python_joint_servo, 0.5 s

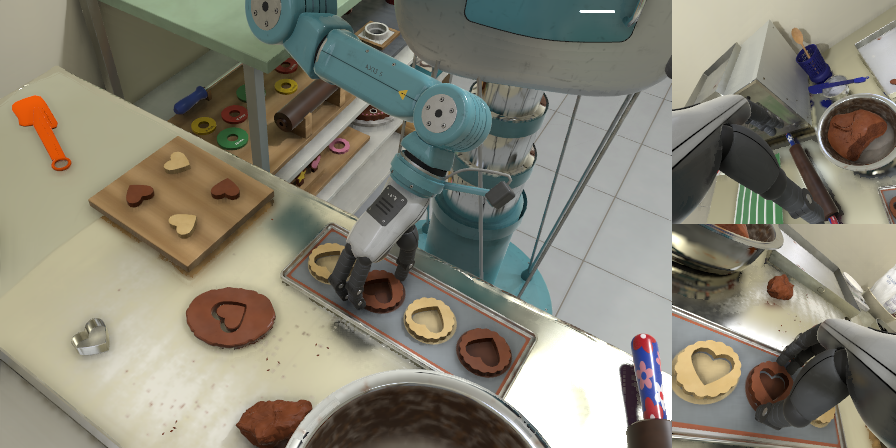R joints 18 19 -55 103 -16 -95 98, 397 -144 20, 6 5 -100, 73 -69 1, 52, tips 15 11 125, 22 78 125, 4 77 125. L joints 79 9 -50 101 37 -115 59, 512 38 407, 0 0 -100, -100 0 0, 96, tips 15 12 123, 21 -106 124, 4 -106 125. Torso joints 361. Base. Camera 848 -120 640, -65 -12 -75, -21 98 3
right.servo_j([0.310, 0.338, -0.954, 1.792, -0.284, -1.659, 1.703])
right.gripper.move(0.052)
right.move_thumb(0.015, 0.011, 0.125)
right.move_index(0.022, 0.078, 0.125)
right.move_middle(0.004, 0.077, 0.125)
left.servo_j([1.373, 0.164, -0.875, 1.754, 0.642, -2.007, 1.024])
left.gripper.move(0.096)
left.move_thumb(0.015, 0.012, 0.123)
left.move_index(0.021, -0.106, 0.124)
left.move_middle(0.004, -0.106, 0.125)
torso.move(0.361)
base.move(0.000, 0.000, 0.000)

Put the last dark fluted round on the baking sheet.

right.servo_j([0.318, 0.340, -0.941, 1.851, -0.276, -1.714, 1.673])
right.gripper.move(0.063)
right.move_thumb(0.015, 0.004, 0.125)
right.move_index(0.022, 0.087, 0.125)
right.move_middle(0.004, 0.085, 0.125)
